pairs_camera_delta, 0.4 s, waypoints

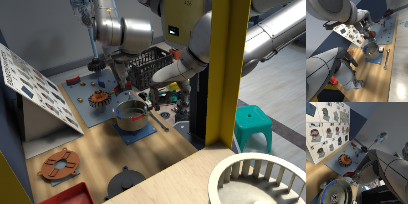R -105 -61 814, 5 77 63, -56 -50 66, 0, tips 17 40 134, 18 56 136, 7 49 67, -11 46 60. L 43 13 662, 8 82 56, 98 4 -21, 31, tips 13 -18 134, 16 -83 135, 7 -47 80, -11 -44 71. Base. Camera 553, -8 -82 -56

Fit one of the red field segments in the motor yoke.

R: position x=+7 y=+17 z=+2 rotation rx=+1.7 ry=+5.1 rz=+4.9 thumb thumb_x=+2 thumb_y=+17 thumb_z=-6 index index_x=+3 index_y=-17 index_z=-7 middle middle_x=+0 middle_y=-1 middle_z=+1 ring ring_x=+0 ring_y=+0 ring_z=+0 | L: position x=+0 y=+0 z=+0 grip=-1 thumb thumb_x=+0 thumb_y=+0 thumb_z=+0 index index_x=+0 index_y=+0 index_z=+0 middle middle_x=-1 middle_y=+1 middle_z=+0 ring ring_x=+0 ring_y=+1 ring_z=-1 | base forward=+0 left=+0 turn_left=+0.0
